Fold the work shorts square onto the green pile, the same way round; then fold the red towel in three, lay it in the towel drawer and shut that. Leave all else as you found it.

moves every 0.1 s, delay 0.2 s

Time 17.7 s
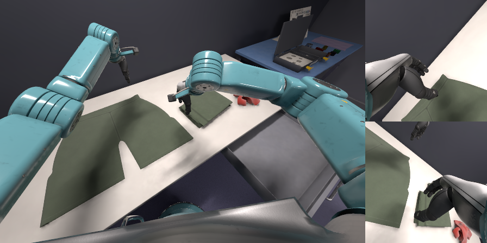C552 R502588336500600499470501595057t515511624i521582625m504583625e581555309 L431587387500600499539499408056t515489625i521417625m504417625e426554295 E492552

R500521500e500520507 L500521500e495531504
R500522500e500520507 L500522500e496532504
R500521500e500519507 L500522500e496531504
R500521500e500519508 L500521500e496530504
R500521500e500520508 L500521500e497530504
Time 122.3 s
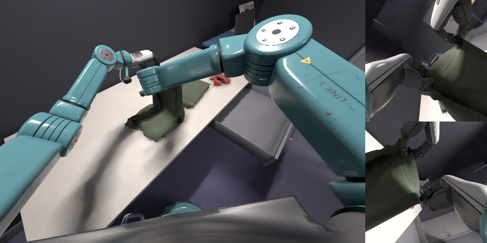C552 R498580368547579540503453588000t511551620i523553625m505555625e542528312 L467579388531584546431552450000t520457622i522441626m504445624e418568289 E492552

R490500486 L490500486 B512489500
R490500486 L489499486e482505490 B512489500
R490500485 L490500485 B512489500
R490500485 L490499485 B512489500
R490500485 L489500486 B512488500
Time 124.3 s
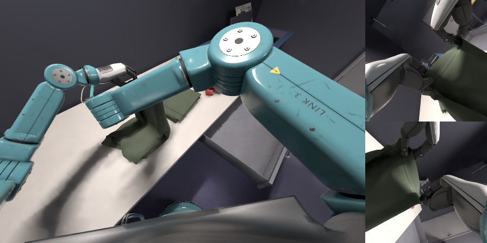C552 R478580340547579540503453588000t511551620i523553625m505555625e523529305 L447579361531584546431552450000t520457622i522441626m504446624e392578266 E492552

R496500492e494497496 L496499493 B506495500
R496500494e495495496 L496500494 B505495500
R496500495e495495496 L495500495 B505496500
R497500496 L497499496 B504497500
R498500497 L498500497 B503498500
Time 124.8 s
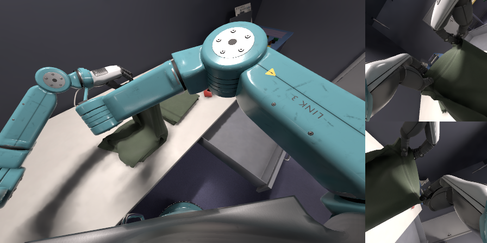C552 R476580336547579540503453588000t511551620i523553625m505555625e520528302 L445579357531584545431552450000t520457622i522441626m504446624e389578263 E492552

R499500498 L498500498 B501498500
R499500498
hold
hold
hold
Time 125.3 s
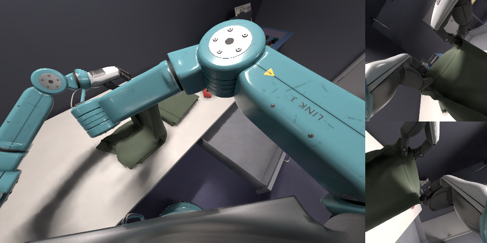C552 R474580335547579540503453588000t511551620i523553625m505555625e519528302 L444579356531584545431552450000t520457622i522441626m504446624e388578262 E492552

L500500500
hold
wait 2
R500502500 L500502500
R500508500e496498498 L500508500e501510501
R500517501e494501498 L500517501e501521503
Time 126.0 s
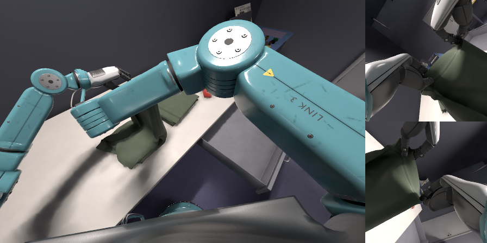C552 R475580335547579540503453588000t511551620i523553625m505555625e519528301 L444579356531584545431552450000t520457622i522441626m504446624e388578262 E492552

R499524501e493508499 L500525501e501529503
R500528501499500500500e493513500 L500529501e500530502
R500527500e494515501 L500527500e499528502
R500524499e495516502 L500524500e498526502
R500522500e496516503 L500522500499500500500e498524503
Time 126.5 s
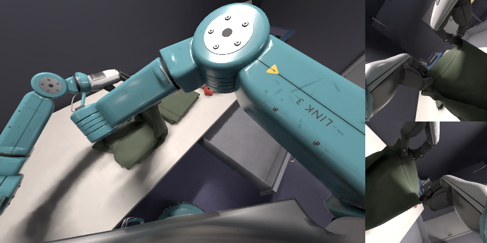C552 R475582332547579539503454589000t511551620i523553625m505555625e516523298 L444581352531584545431552450000t520457622i522441626m504446624e389582259 E492552

R500521500e496515503 L499521500e497523503
R500520500e496516504 L499520500500500500500e497523502
R500518499e498517505 L500518500e496522502
R500513499e500516506 L500513499e495520504
Re500509504 L500505499501500500500e496513503
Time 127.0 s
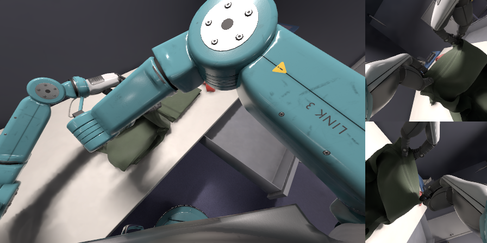C552 R476582327547579539503454589000t511551620i523553625m505555625e515520295 L445581348531584545431552450000t520457622i522441626m504446624e388583255 E492552

hold
R501499499
hold
hold
hold
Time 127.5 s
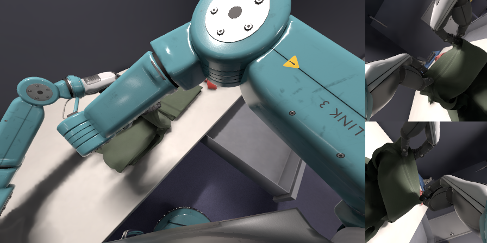C552 R476579325547579539503454589000t511551620i523553625m505555625e516517294 L445578345531583546431553450000t520457622i522441626m504446624e387581254 E492552

R500500500501500500500
hold
R503501503500500500500 L503501504499500501500
R506502507499500500500e510506509 L506502508498500501500
R510503513498500501500e516511515 L509504513497500502500
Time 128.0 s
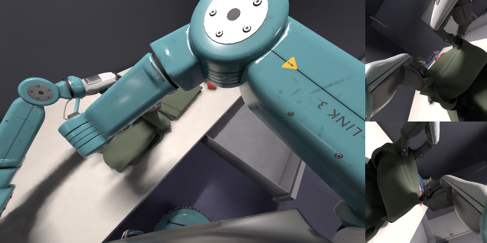C552 R476579325547579540503453588000t511551620i523553625m505555625e516517294 L445578345531583546431553450000t520457622i522441626m504446624e388581254 E492552

R512505516497501502500e518512516 L511506517497500502500
R513506518497501502500e521511516 L513507519497500502500
R514506519497500502500e523512516 L513507520496500502500
R515507519497500502500e522515515 L514508520496500503500
R515508519497500502500e523516514 L514508520496500503500
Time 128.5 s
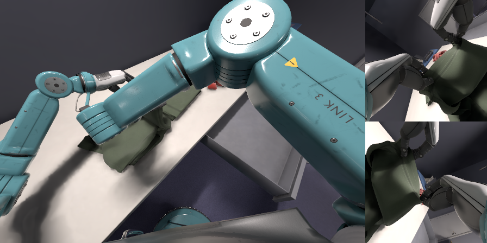C552 R481581332546581536505457590000t511551620i523553625m505555625e525523302 L451581353528587541429548448000t520457622i522441626m504446624e394580264 E492552

R514510520497500502500e521516512 L513509520496500503500
R513510519497500502500e522517511 L513510520497500503500
R514510519498500502500e522519510 L513511519497500502500t499477489
R514511519497500502500e521516508 L513511519497500502500
R513512519497500502500e517507505 L512512519497500502500i497520491
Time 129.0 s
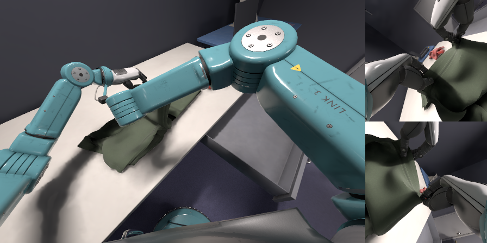C552 R488585342542585532507462592000t511551620i523553625m505555625e537532308 L458586363524591535427540445000t520457622i522441626m504446624e403577274 E492552

R513513518497500502500e513498503 L512512518497500503500
R513514518497500502500 L512514518497499503500i499521491
R513514518497500503500 L512514518497499502500
R512514517497500503500 L511514517497500502500
R510514515497500502500 L510513515498500502500i495520492
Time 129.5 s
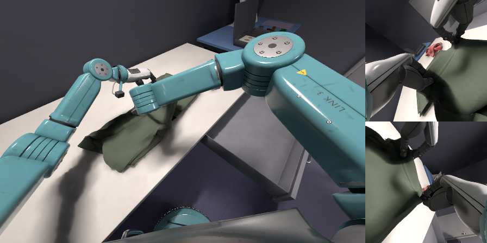C552 R495592351539588527508468594000t511551620i523553625m505555625e544534310 L464593372520594529426534442000t521456623i523441626m504447624e414573282 E492552

R508511512497500502500 L508511512498500502500i493519492
R506508509 L506508509
R503504505
L500501502t499477489i497521491m501504498
hold
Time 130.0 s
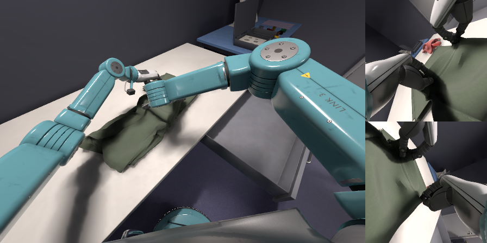C552 R499598357536590523509472596000t511551620i523553625m505555625e548536311 L468599378518595525424530442000t519456623i522441626m504448623e422570286 E492552

L500500500
Lm500504498
hold
B503497500
B512489500
R501501501 B524478499
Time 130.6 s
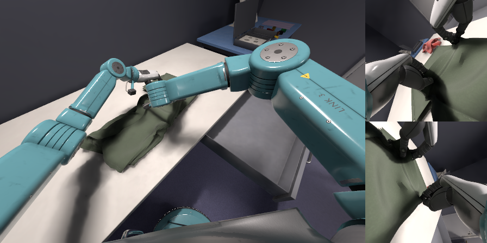C552 R499598358536590523509472596000t511551620i523553625m505555625e548536311 L468599379518595526425530442000t519456623i522441626m504448623e422570287 E492552

B533469499
B536465499
B534467499
B526475499
R500500499 B515486500
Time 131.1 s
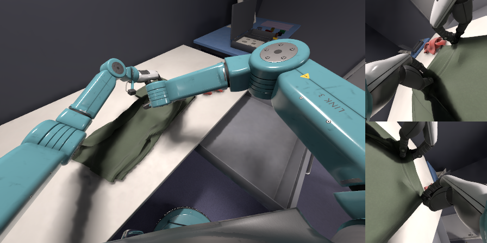C552 R499598358536590523509472596000t511551620i523553625m505555625e549536312 L468599378518595525425530441000t519456623i522441626m504448623e423570288 E492552

L499499499500500500500
hold
hold
hold
hold
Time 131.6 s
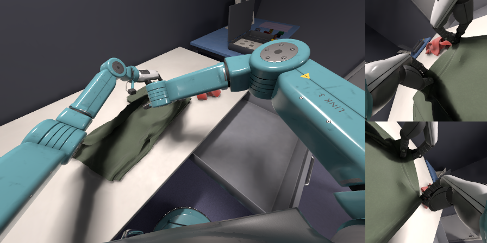C552 R499598358536590523509472596000t511551620i523553625m505555625e548537311 L469599379518595525424530442000t519456623i522441626m504448623e422570287 E492552

hold
R499504501498500501500 L499504501498500501500
R499509503496500503500 L499508503496500503500
R499511504494499504500 L499510505495499504500
R500509505493499505500 L499509505494499504500
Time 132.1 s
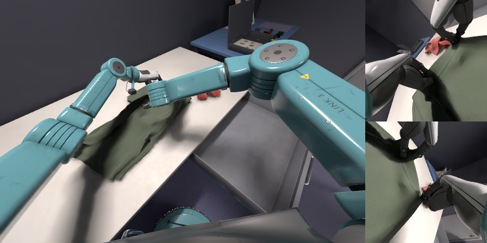C552 R499600358535591522509474596000t511551620i523553625m505555625e548537311 L468600379517596524424528441000t519456623i522441626m504448623e422569287 E492552

R500506504t506509496i497488495m500493497 L500506504496500503500t498484493i498516494m500502499
R501503502498500501500t505496502i498497499m500498499 Lt497498498i499508497m500497501
R501501502t504484504i499507500m500505500 L500500502t496510501i499499499m500492502
Rt505485505i498504500m500502500 L500500503t496509502i500501500m500494502
R502500502t505479504i498508499m500507500 L501500503t496514502i500495500m500490501
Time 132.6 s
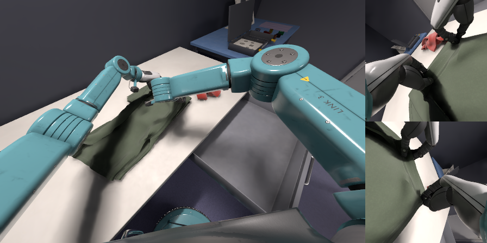C552 R499603360531594515510481598000t511547621i523556626m504556625e550539311 L468603381512598518423520439001t518459623i521441625m504444624e428564290 E492552

R501500502t502492501i499503500m500502500 L502500502t497510501i500497500m500496500
R501500503t500493500i500507500m500507500 L502501502t497514500i500492499m500493500
R501500502t499499500i500502501m500502500 Lt498508500i500498500m500499500
R502500502t499495500i500506500m500507500 L501501502t498511499i500494500m500495500
R502500502t500498500i500502500m500502500 L501501502t499508500i500497500m500497500
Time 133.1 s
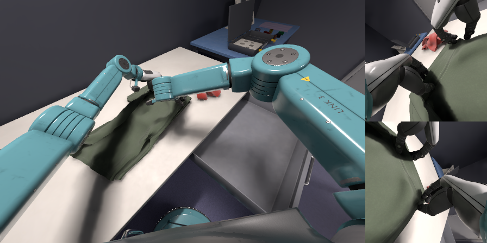C552 R500603361531594515510481598019t516529625i521564625m504564625e550539311 L469603382512598518423520439024t514474624i521434625m504435625e430562291 E492552

R502500503t500494500i500506500m500507500 L502501503t499512500i500493500m500493500
R502500503t500499500i500501500m500502500 L502501503t500509500i500496500m500496500
R502499503t500494500i500506500m500506500 L502501503t500512500i500494500m500493500
R502498503t500498500i500501500m500501500 L501499503m500496500
R502491504t500493500i500507500m500506500 L502493504t500512500i500494500m500494500
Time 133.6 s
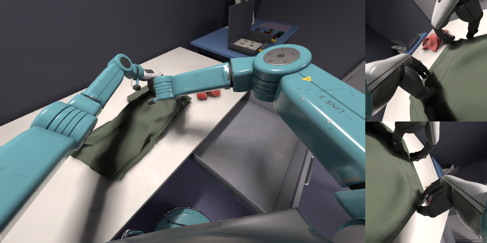C552 R501603362531594515510481598030t515524625i521569625m504570625e551539311 L470603383512598518423520439041t514483623i521427625m504427625e433560292 E492552

R502484504t500498500i500501500m500501500 L503485505t501508500i500496500
R503477504t500494500i500506500m500506500 L504476505500500500500t501507500i500494500m500494500
R503474504t500499500i500501500m500501500 L504472504t501499501i500494500m500494500
R505475505500498502500t500493500i500506500m500507500 L501475503499497500500t500497501i500495500m500495500
R507479505500497503500t500498500i500501500m500501500 L496479501499494500500t500498501i500495500m500495500
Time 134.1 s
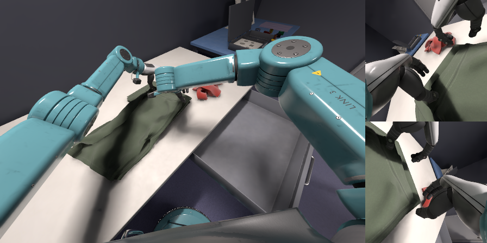C552 R502594364531594515510481598043t515518625i521576626m504576625e553534311 L471594385512598518423520439061t515495624i521419625m504419625e436552294 E492552

R512481502499495505500t500494500i500506500m500506500 L489481497499492499500
R516482499499494506500t500499500i500502500m500501500 L481482493499490499500t500502500i500497500m500497500
R521483498500494506500t500495500i500505500m500505500 L473482490499489499500t500502500i500497500m500497500
R525484497500494506500t500498500i500502500m500502500 L468483487499489499500t500503500i500497500m500497500
R527484495499494506500t500496500i500503500m500504500 L462484484498490499500t500503500i500497500m500497500
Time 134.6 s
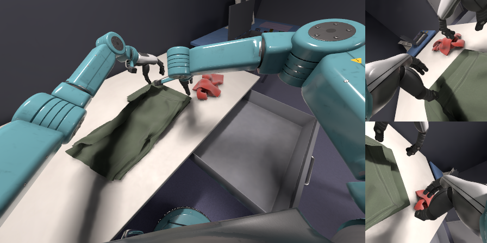C552 R509584365521596517503482598053t515513625i521581626m504581625e567528310 L464584383510598518434520428066t515494625i521413625m504413625e424556292 E492552

R529485494499494506500m500502500 L459485483498490499500t500503500i500497500m500497500e461504485
R529486493499494506500i500502500m500502500 L456486482499489499500t500503500i500497500m500496500e462503483
R529487493499494507500t500498500i500502500 L455488481499489499500t500503500i500497500
R528489494499494507500 L455489480498490499500t500504500i500497500m500497500
R527491495500495506500m500501500 L456492479498490499500i500497500m500497500
